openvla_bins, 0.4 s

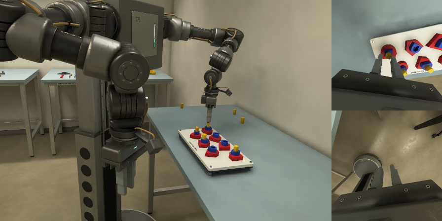R -93 178 576, -5 95 31, -44 26 -86, 20. L 212 40 1199, -4 95 31, -16 30 -94, 23. Base. Camera 1357, 4 -95 -31

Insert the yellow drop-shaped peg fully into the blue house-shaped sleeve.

128 128 128 128 128 128 47 163 110 183 128 137 132 98 128 128 128
